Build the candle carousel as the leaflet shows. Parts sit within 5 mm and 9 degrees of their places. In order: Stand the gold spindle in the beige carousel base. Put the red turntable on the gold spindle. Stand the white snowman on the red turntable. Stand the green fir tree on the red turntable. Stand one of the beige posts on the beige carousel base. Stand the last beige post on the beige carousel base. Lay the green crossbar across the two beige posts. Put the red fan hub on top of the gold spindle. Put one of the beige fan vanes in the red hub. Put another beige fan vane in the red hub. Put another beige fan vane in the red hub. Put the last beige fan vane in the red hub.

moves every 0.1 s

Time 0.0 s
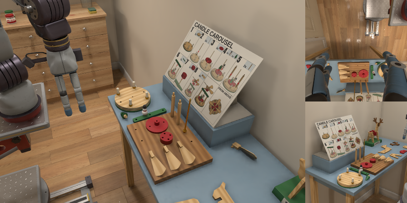C538 R437599386501600499460501592126t518426647i518574647m482574647r482426647e362511439

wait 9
R502501501501501500500
R515508505505506500500t500504500i500496500m500496500r500504500
R530516509510512501500t500507500i500493500m500493500r500507500
R541522511515520502500t500510500i500490500m500490500r500510500
R543523512518525502500t500510500i500490500m500490500r500510500
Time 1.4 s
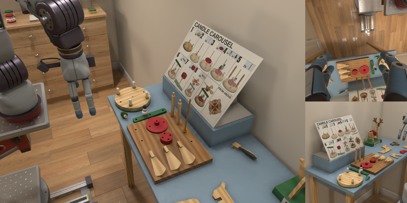C538 R446604390500599511474489596117t518434647i518566647m482566647r482434647e372514433

R541523512519528502500t500508500i500490500m500490500r500510500
R538521512519528503500t500506500i500490500m500490500r500510500
R534519510520528505500t500505500i500489500m500489500r500511500
R532518509520527506500t500506500i500489500m500489500r500511500
R530518509520527507500t500507500i500489498m500489498r500511498
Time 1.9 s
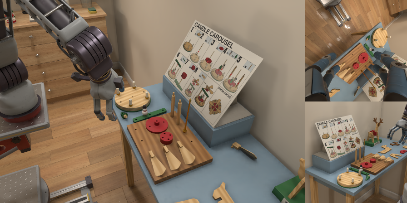C538 R465614396506591542522458588089t518445647i518550647m482550647r482450647e390522420

R530517509520526508500t500508499i500489493m500489493r500511493
R529517508521526509500t500508500i500489489m500489489r500511489
R529517508522525510500t500508497i500490486m500490486r500510486
R528517509522524511500t500509493i500491490m500491490r500509490
R528517509522523512500t500509490i500491495m500491495r500509495
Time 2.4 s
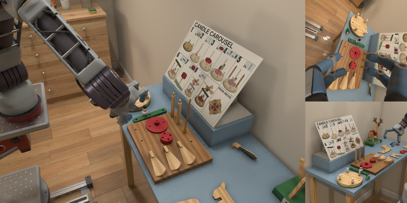C538 R480622401516572567562440550057t518459644i518532632m482532632r482468632e403533409

R528517509523522513500t500509487i500490498m500490498r500510498
R528517508524521514500t500509490i500489499m500489499r500511499
R529518509524520514500t500509495i500495500m500495500r500505500
R529517509524518515500t500507499i500495500m500495500r500505500
R531519510525517516500t500506500
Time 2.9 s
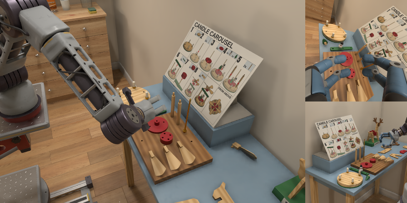C538 R495630406528547584586449500032t518473631i518521631m482521631r482479631e415547400

R532520511525516516500t500505500
R535521512526515516500t500507500
R537522513526513516500
R541525514527512516500t500501499i500497499m500497499r500503499
R544526516526510515500t500503497i500492496m500492496r500508496
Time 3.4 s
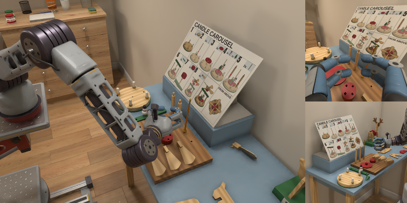C538 R513639412540517590591484463021t518481631i518518630m482518630r482482630e429567395

R544526516521507511500t500499500i500499500m500499500r500501500
R538522514515504507500t500501501i500502501m500502501r500498501
R523513508509502503500
R509505503
hold
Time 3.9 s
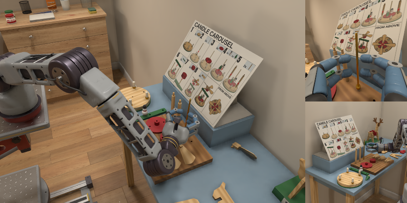C538 R528647418544501590590505456020t518482631i518517630m482517630r482483630e439585397

hold
R504506507
R507512513
R508514514
R505509510
